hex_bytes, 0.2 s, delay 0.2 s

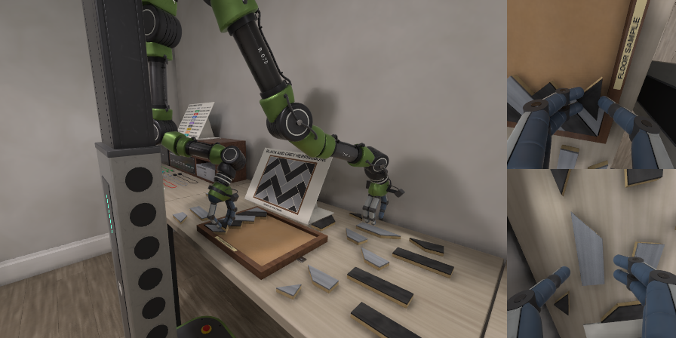R 451 370 830, -1 100 0, -80 -1 -60, 60, tips 0 -39 145, 12 39 146, -12 39 146. L -114 373 803, 4 100 4, -72 6 -69, 20, tips 0 18 145, 12 -19 146, -12 -19 147. Base. Camera 1235, 0 21 98, 100 1 0

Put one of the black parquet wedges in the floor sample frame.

80080080080080080085F80080080080080080080080080080580580980D7F6810F66800800800800800800800800800800800800
